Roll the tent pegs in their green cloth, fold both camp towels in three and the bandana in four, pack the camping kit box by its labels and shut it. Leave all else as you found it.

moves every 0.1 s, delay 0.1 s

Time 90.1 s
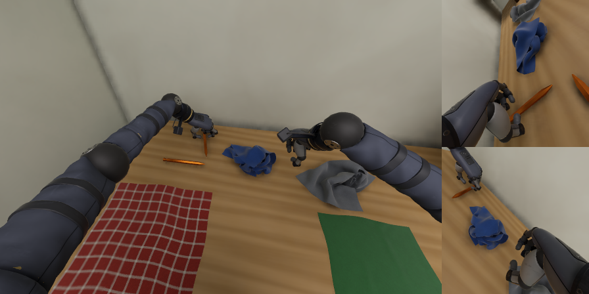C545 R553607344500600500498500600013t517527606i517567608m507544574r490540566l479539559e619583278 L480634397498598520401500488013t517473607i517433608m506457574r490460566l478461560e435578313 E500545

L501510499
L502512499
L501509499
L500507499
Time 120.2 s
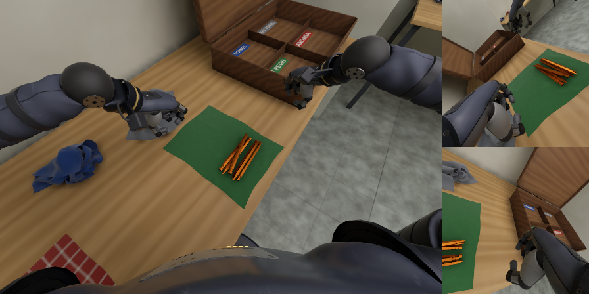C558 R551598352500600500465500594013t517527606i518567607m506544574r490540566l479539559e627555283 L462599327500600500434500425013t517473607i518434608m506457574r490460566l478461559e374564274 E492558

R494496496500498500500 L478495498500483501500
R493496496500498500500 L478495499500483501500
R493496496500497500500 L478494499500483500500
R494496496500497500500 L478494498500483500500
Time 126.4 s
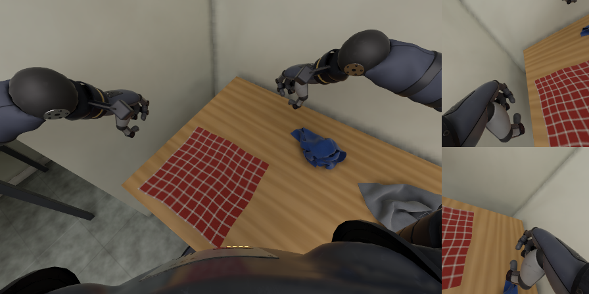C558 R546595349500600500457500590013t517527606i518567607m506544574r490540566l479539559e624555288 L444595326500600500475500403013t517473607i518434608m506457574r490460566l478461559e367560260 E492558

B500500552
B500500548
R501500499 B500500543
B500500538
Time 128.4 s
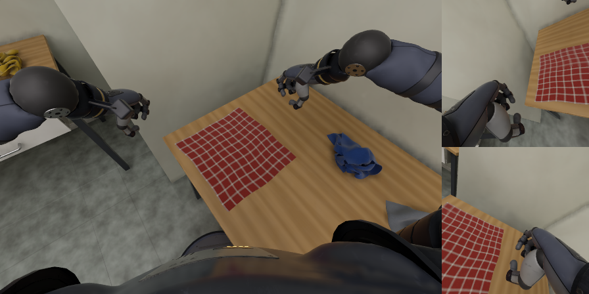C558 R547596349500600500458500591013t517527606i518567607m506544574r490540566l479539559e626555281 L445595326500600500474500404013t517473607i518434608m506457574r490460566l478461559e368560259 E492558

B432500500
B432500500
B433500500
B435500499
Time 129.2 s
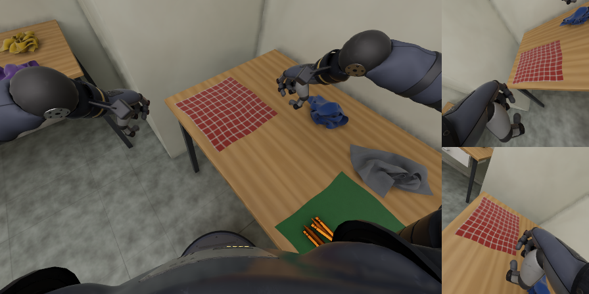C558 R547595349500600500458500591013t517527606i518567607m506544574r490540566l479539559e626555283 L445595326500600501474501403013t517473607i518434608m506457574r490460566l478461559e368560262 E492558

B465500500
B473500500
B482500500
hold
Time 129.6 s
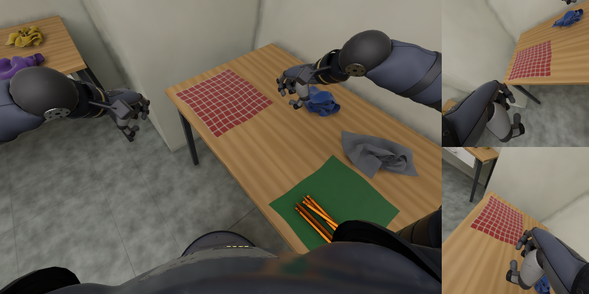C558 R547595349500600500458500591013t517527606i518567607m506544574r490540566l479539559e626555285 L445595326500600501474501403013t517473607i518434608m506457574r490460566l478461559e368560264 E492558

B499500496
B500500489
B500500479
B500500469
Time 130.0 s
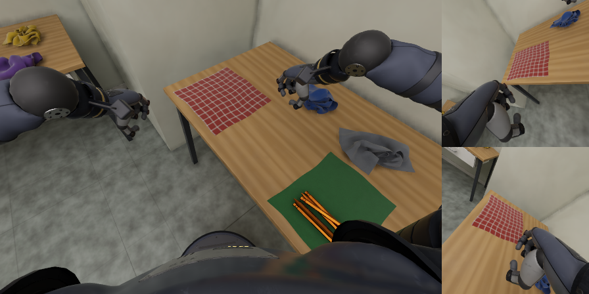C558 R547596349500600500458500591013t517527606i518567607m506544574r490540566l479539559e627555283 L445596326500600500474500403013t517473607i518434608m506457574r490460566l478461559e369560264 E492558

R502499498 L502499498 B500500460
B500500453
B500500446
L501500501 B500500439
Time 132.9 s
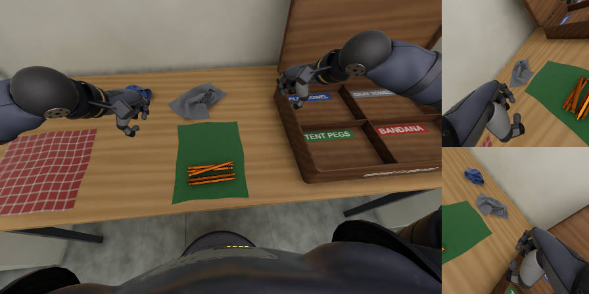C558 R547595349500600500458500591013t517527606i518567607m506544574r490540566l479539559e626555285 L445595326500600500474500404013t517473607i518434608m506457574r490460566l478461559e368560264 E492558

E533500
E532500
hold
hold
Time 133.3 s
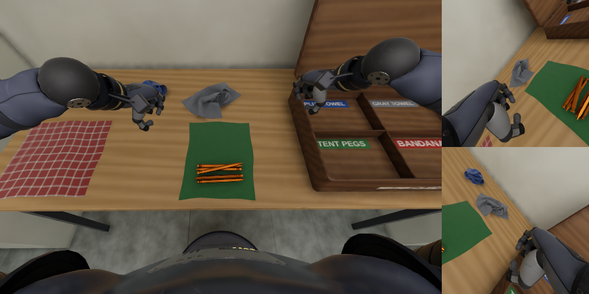C558 R560595343500600500469500595013t517527606i518567607m506544574r490540566l479539559e631555269 L456595332500600500462500407013t517473607i518434608m506457574r490460566l478461559e372560279 E499558

hold
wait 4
Lt500501502i499498503
Lt501507510i498490512
Lt502521517i497475517
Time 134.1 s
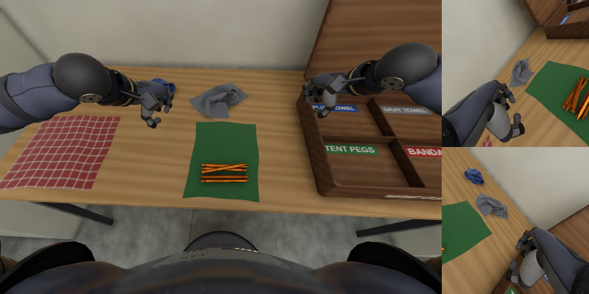C558 R562595341500600500471500596013t517527606i518567607m506544574r490540566l479539559e632555267 L458595333500600500461500408014t517474608i517432610m506457574r490460566l478461559e373560281 E500558

Lt501532514i499468511
Lt498530505i500475502
Lt497517500i501487498
Lt497508499
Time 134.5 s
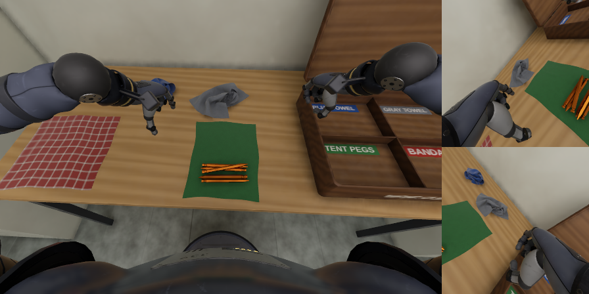C558 R562595341500600500471500596013t517527606i518567607m506544574r490540566l479539559e632555267 L458595333500600500461500408066t517508624i515397624m506457574r490460566l478461559e373560282 E500558

hold
hold
Rt500499501i499501502
Rt501494509i498508511
Rt500481517i497523517
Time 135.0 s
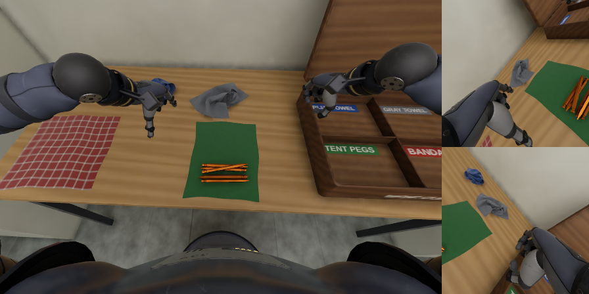C558 R562595341500600500471500596017t518525609i516570612m506544574r490540566l479539559e632555267 L458595333500600500461500408072t515512623i515394624m506457574r490460566l478461559e373560282 E500558

Rt499469515i498531513
Rt498470507i500524504
Rt498480500i501514498
hold
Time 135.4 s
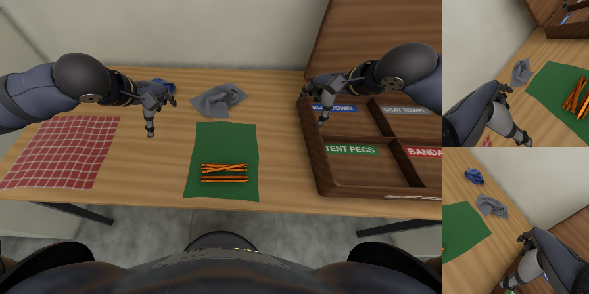C558 R562595341500600500471500596067t516491624i515602624m506544574r490540566l479539559e632555267 L458595333500600500461500408072t515512623i515394624m506457574r490460566l478461559e373560281 E500558

hold
hold
R491508492500494500500t500511501i500486502 L503508494500507500500t500488502i500513502
R483517484500487500500t500516501i500482502 L506516487500514500500t500484502i500518502
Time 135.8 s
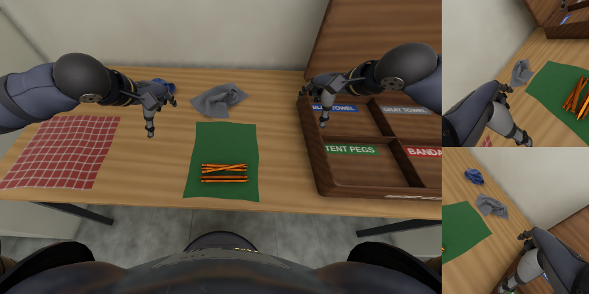C558 R561597340500600500468500595067t515491624i515602624m506544574r490540566l479539559e632555266 L459597332500600500457500410067t515509624i515398625m506457574r490460566l478461559e373561281 E500558

R480520481500485500500t500514501i500484501 L506520484500516500500t500486501i500515501
R480519481500485500500t499512500i500488500 L506519485500516500500t500491500i500511500
R479519481500485500500t499513500i500488500 L507519485500516500500t500491499i500511500
R479520481500485500500t500512500i500488500 L507520485500516500500t500490500i500511500
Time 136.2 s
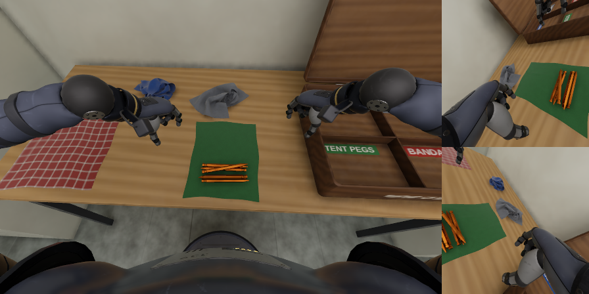C558 R552605332500600500447500585038t515510625i515581625m506544574r490540566l479539559e632558266 L462605325500600500436500423040t515493625i515417626m506457574r490460566l478461559e371563277 E500558

R480520481500485500500t500510500i500488500 L506520486500516500500t500489500i500512500
R480519481500485500500t500509500i500495500 L506519485500515500500t500490500i500505500
R480519482499485500500t500498500 L506519485500515499500t500491500i500506500
R480519482499485501500t501503499i501493499m500500498r500500499l500500499 L507519485500516499500t500501499
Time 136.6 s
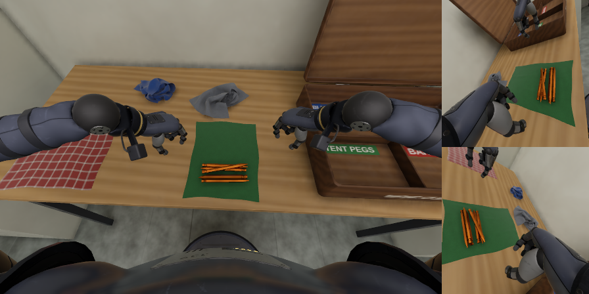C558 R543614324501600500429500570023t515520625i515572626m506544574r490540566l479539559e631561268 L465614319500600500420500440023t515480625i515427626m506457574r490460566l478461559e370566274 E500558

R480519481500485501500t500503500i500498500m499500500r500501500l500500501 L507520486500516500500t500497499i500510498m500500498r500500498l501500499
R479520481500485500500t500505500m500500501l500500501 L507519485500516500500t500499500i500502500m500499500r499500500l501500501
R480519482500485500500t500501500i500499500m500500501 L506519485499516500500t500494499i500503499m500500499r500500499l501500500
R481519482500485500500t500505499i500494499m500500498r500500498l500500498 L506519486500515500500t500499501i500497501m500500501r500500501l500500501
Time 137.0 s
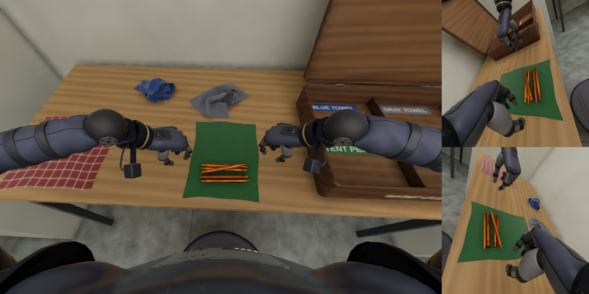C558 R534623315500600500415500552019t515523624i515569625m506544574r490541566l478539560e628566272 L468622312500600500408500462018t515478624i515433625m506456573r490460565l479461559e371569274 E500558

R485521482500486500500t500501500i499500500m499500500r500499500l501500500 L506521486500513500500t500498500i500501500
R489522482500486500500t500501500m500500501e495507506 L505522487500511500500t500495499i500505499m500500498r500500498l500500498
R491522482500486500500r500500501l500500501e496506505 L505522487500511500500t500499500i500498500m500500501r500500501l500501500
R492522482500486500500 L505522487500510500500r500500501l500500501
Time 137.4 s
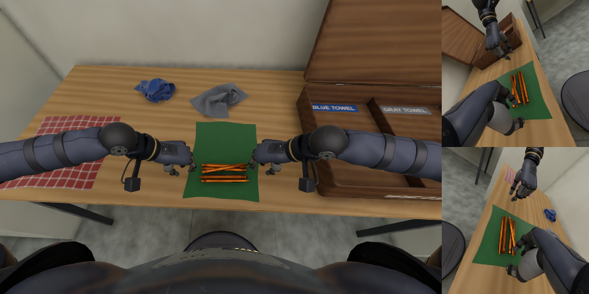C558 R529632307501600500405501532017t515524624i515569625m506544574r490540566l479539560e626570275 L470632306500600500402500480013t515474624i516435625m507457573r490460565l479461558e373573275 E500558

R491523482500486501500i500501500 L505523487500510500500l500500501
R491523482500486500500 L505523487500510500500e505507505
R492522482499486500500 L505522487500510500500
R493520484500487500500 L504520489500509500500
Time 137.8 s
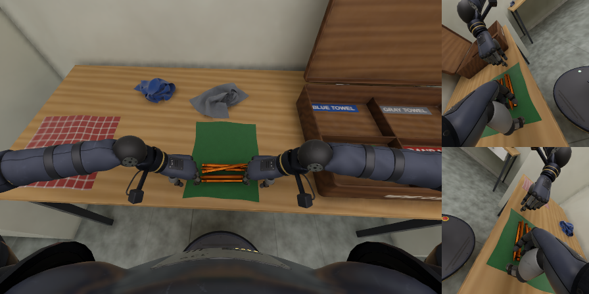C558 R525642299500600500401500511017t515525624i515569625m506544575r490540566l478539560e623575277 L472642300500600500400500495017t515476624i516431625m507457575r490460566l479461560e375576277 E500558

R495513490500492500500 L502513493500506500500
L501504497
hold
hold
hold
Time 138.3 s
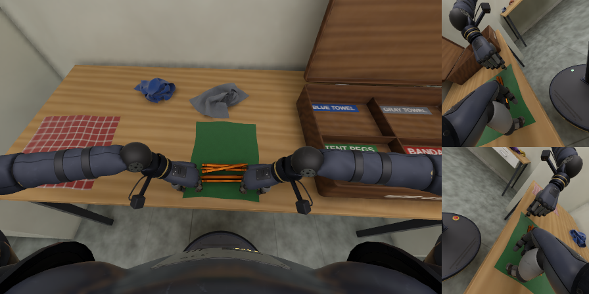C558 R524645297500600500400500504017t515525624i515569625m506544575r490540566l478539560e622576278 L473645299500600500400500500017t515476624i516431625m507457575r490460566l479461560e376578277 E500558

hold
R499504498500502501500 L499504499500498499500
R499509495500504502500 L499509498500495498500
R499510494500504502500 L499511497500494498500
R498509494501504501500 L499509497500495499500
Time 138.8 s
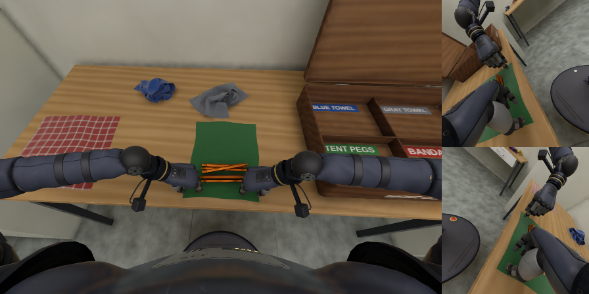C558 R523648295498600500400498508017t515525624i515569625m506544575r490540566l478539560e622578276 L473648298502600500400502494017t515476624i516431625m507457575r490460566l479461560e375579275 E500558

R499508497 L499507498500497499500
R499505499500501501500 L500505500
R500504500 L500505500
R501504500 L501504499
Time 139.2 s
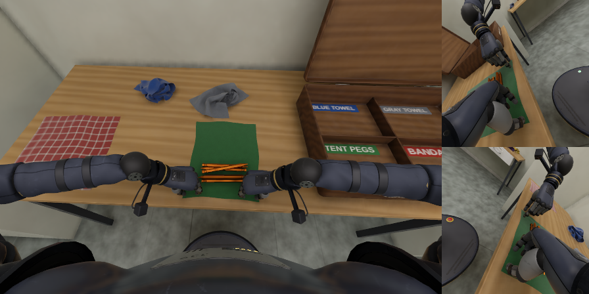C558 R523651294497600500401497511017t515525624i515569625m506544575r490540566l478539560e622580275 L473651298503600500400503492017t515476624i516431625m507457575r490460566l479461560e375581274 E500558

R500504500 L500504499
R500504500 L500504500
hold
hold
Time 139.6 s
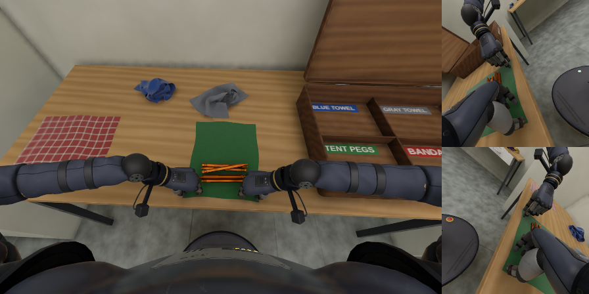C558 R523652295497600500401497511017t515525624i515569625m506544575r490540566l478539560e622581275 L473652298503600501400503492017t515476624i516431625m507457575r490460566l479461560e375581274 E500558

R499502500t500503500i500495500 L501502500t500495500i499503500
R498502500t500504500 L502502500t500494500i500504500
R497502500i500494500 L503502500i500505500
R497502500t500504500i500494500 L503502501t500495500i500505500
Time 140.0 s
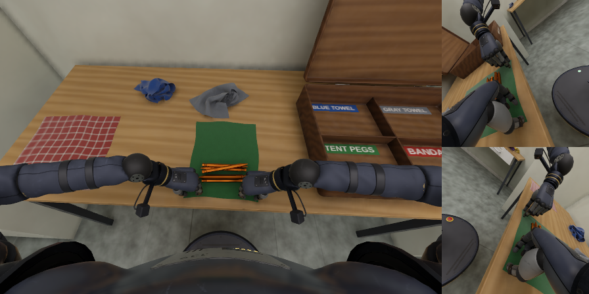C558 R522652295498600500401498511012t515527624i515565626m506544575r490540566l478539560e621581276 L473652298503600501400503492012t515472625i515434625m507457575r490460566l479461560e376582274 E500558

R497501500t500504500i500494500 L502501501t500495500i500505500
R498501500t500504500i501494500 L502501500t500495500i500505500
R498502500t500504500i501494500 L503502500t500495500i500505500
R498501500t500504500i501493500 L503501500t501494500i501505500
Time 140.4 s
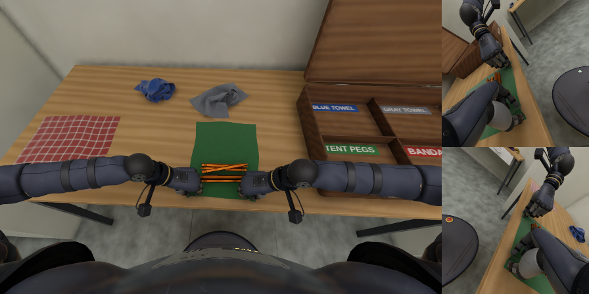C558 R521652295497600500401497511005t515531624i516558626m506544575r490540566l478539560e621582276 L475652297503600500400503492005t514468625i516440626m507457575r490460566l479461560e376582275 E500558

R498501500t501504500i501493499 L502501500t501494500i501505500
R498502500t500504500i501492498 L502502500t501494500i501506500
Rt500504500i501493498 L502502500t500493499i500507499
R499501499t500505500 L501502500t500491499i501507499
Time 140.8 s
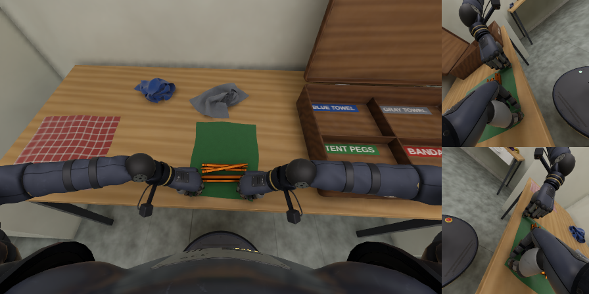C558 R520652295497600500401497511000t515534624i517550625m506544575r490540566l478539560e620582277 L475652298503600501400503492000t515463625i516446626m507457575r490460566l479461560e377583276 E500558

Rt500505500 Lt500492500i501506499
Rt500506500 Lt500492499
Rt501507499 Li500504499
Rt501505499i500499500 Lt501490497i502509497m500500499r500500499
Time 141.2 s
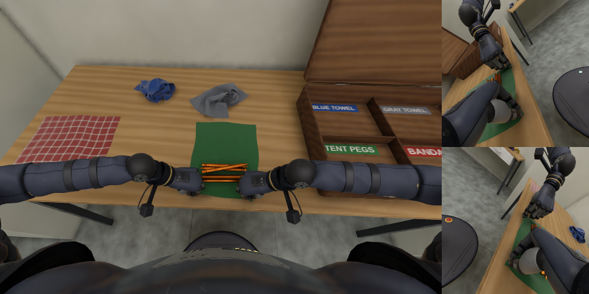C558 R520652295498600501401497511000t514537625i517551625m506544575r490540566l478539560e620582277 L476652298503600501400503492000t515461626i516447626m507457575r490460566l479461560e377583276 E500558

Rt501509497i501494498m500500498r500500499l501500499 Lt501485495i502514495m500500497r500500497l501500497
Rt502512496i502490496m500500497r500500497l501500497
Rt502513496m500500497 Lm500500497r500500497
Rt502514496i502490496m500500497r500500497l501500497 Lm500500497r500500497l501500497
Rm500500497r500500497l501500497 Lm500500497r500500497
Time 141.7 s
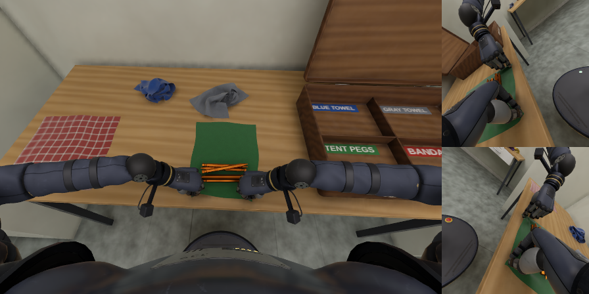C558 R520652295497600501401497511000t514537625i518549625m506544571r490540563l479539557e620582277 L476652297503600501400503492000t514460626i516447626m507457571r490460563l479461557e377583276 E500558

R500499501m500500497 L500499501m500500497r500500497l500500498
R500496501t501514496m500500497r500500497l500500498 L500495501m500500497r500500497l500500498
R500492501m500500497l500500498 L500492502m500500497l500499498
R500491501m500500497r500501497l500500498 L500491501m500500497r499499498
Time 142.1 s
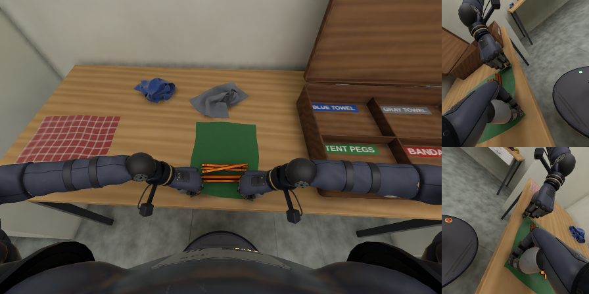C558 R520651295497600500401497511000t515537625i518548625m506544567r490540560l479539554e620582277 L475651298503600500400503492000t514460626i516447626m507457567r491460559l479461553e377582275 E500558

R500491502m500500497l500501498 L500492501m500500497l500499499
R500492502m500500497 L500492501m500499498r500499499l500499499
R500495501m500501498r499501499l500501499 L500495501r500499499
R500498500l500501499 Lm500499499r500499499l500499499
